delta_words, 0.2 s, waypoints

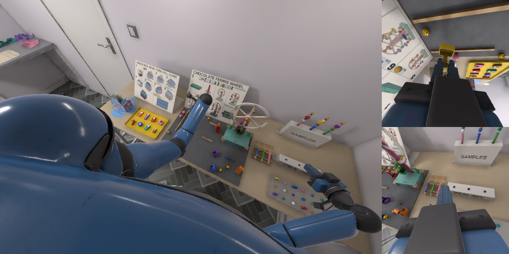R 553 607 166, 10 53 84, 99 0 -11, 0. L 8 710 598, -34 87 36, -73 0 -69, 16. Base. Camera 823, 0 84 55, 100 0 0

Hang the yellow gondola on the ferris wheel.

R right 1 up 1 near 1 tipaway 0 L right 33 up 10 near 40 tipaway 1 cw 8 tipleft 1 close 6 B501500500
